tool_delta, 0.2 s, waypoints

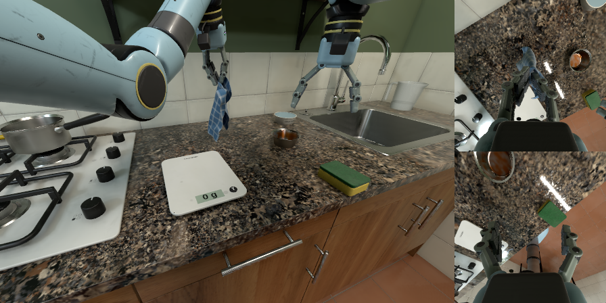R 228 119 430, 0 100 0, 91 0 -41, 104. L -26 73 586, 11 94 32, 98 -6 -17, 2. Head 24 29. Camera 289, 0 48 88, 100 0 0

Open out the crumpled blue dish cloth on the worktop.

R500500500 L501500500500500500498
